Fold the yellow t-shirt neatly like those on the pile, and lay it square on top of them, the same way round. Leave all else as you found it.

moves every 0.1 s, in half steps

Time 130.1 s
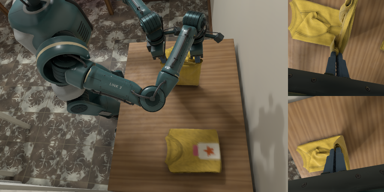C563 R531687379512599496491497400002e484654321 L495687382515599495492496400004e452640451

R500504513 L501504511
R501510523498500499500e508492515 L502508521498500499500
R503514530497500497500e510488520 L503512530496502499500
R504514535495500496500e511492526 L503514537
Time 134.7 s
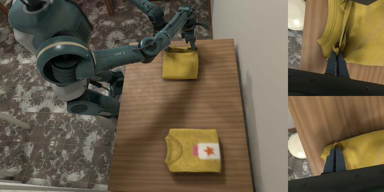C563 R534726426519596479488481403002e480661378 L498726428518596477489479403004e435664492

R499502502 L499500502499498497500
R499502502502496501515 L499500504499498496514
R499502502504498501507 L499502504499498496505
R501502504506498502512 L500502506501498496504
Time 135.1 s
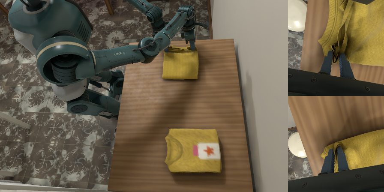C563 R534726427518596480489482402009e479661378 L498726429521595478489480403018e434664493

R501500509506498500500 L501500509504498495497
R501500511508498500507 L501500511506498495500
R502500515511498499500 L502500515508498496500
R503502518513498500500 L503502518509498497506
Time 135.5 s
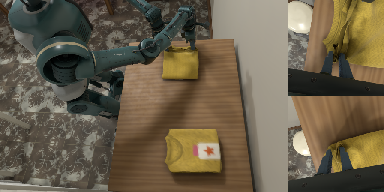C563 R534727429519597486490488401020e480661377 L499727432524596483490485402015e433664494

R503502524515498498500 L503502524514498496500
R502502528515498498504 L502502528516498497507
R500502525515498498500 L502500526517498499500
R500500519515498498504 L503498518515498500504
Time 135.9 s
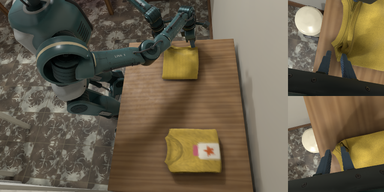C563 R534727434519598497492499400028e480662376 L499727437526596494491496400028e434662495

R501490509 L503490509e509484497
R501480503504500499504 L501482503503500499504
R500474500 L502474501
R501476498498500499504 L501474498500500500504
